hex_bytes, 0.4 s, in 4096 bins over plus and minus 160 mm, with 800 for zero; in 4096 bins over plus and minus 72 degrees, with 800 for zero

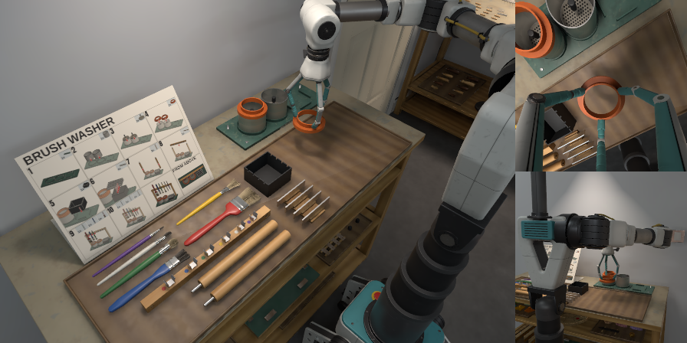R 171 721 937, 1 100 -1, 96 -1 -29, 72, tips 0 -41 199, 37 22 199, -37 22 199. Base. Camera 851, 1 72 70, 100 -2 0

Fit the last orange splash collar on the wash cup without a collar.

AC75977B8800800800AC8800800800800800800800800800800800800
